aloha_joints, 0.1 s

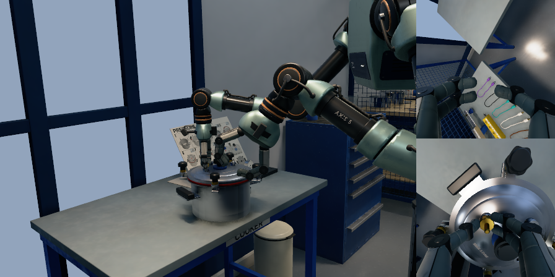R joints 36 -6 65 -5 -102 83, 599 -188 201, -1 0 -100, 16 -99 0, 16, tips 0 -17 145, 12 16 146, -12 17 146. L joints -12 28 141 19 -90 21, 438 282 319, 58 0 -81, -81 0 -58, 25, tips 0 22 130, 12 -20 131, -12 -20 130. Torso joints 943. Base. Camera 322 1064 556, 20 -96 -20, -98 -20 -4
[-0.204, 0.489, 2.463, 0.326, -1.574, 0.372, 0.20, 0.000, 0.022, 0.130, 0.012, -0.020, 0.131, -0.012, -0.020, 0.130, 0.633, -0.100, 1.133, -0.081, -1.773, 1.457, 0.13, 0.000, -0.017, 0.145, 0.012, 0.016, 0.146, -0.012, 0.017, 0.146, 0.943, 0.000, 0.000, 0.000]

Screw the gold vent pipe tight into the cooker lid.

[-0.203, 0.486, 2.462, 0.325, -1.575, 0.370, 0.20, 0.000, 0.022, 0.130, 0.012, -0.021, 0.130, -0.012, -0.020, 0.130, 0.629, -0.099, 1.140, -0.079, -1.769, 1.495, 0.01, 0.000, -0.011, 0.143, 0.012, 0.013, 0.145, -0.012, 0.013, 0.145, 0.943, 0.000, 0.000, 0.000]
